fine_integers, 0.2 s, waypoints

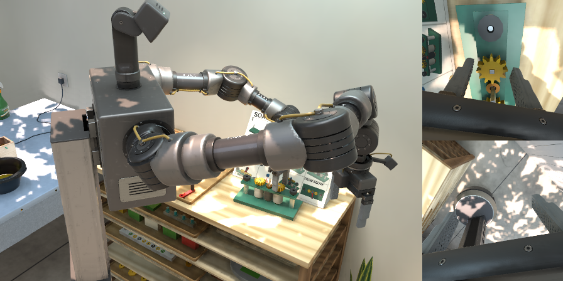R 533 -353 373, 0 0 -100, 0 -100 0, 110. L 611 143 106, 0 0 -100, -87 -49 0, 55. Base. Camera -66 -1075 1029, 27 84 -47, 95 -30 2
53272,-35340,37275,-31408,5,23,11000,61073,14253,10561,27093,-15881,-33,5501,0,0,0

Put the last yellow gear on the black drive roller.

53254,-35375,37274,-31410,5,16,11000,60420,15507,12561,27096,-15877,-22,5501,-4,3,0
